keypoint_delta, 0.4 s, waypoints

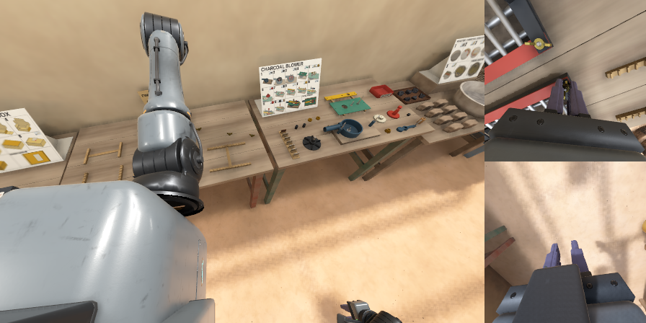R 405 835 -163, 0 100 0, 9 0 -100, 24. L -301 729 585, 1 100 0, 93 0 -38, 13. Base. Head 85 58. Camera 1606, 0 85 53, 100 0 0

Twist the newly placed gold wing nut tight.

R500500499500499501500500501 L499499499477500492524499506 B500500500 E497501
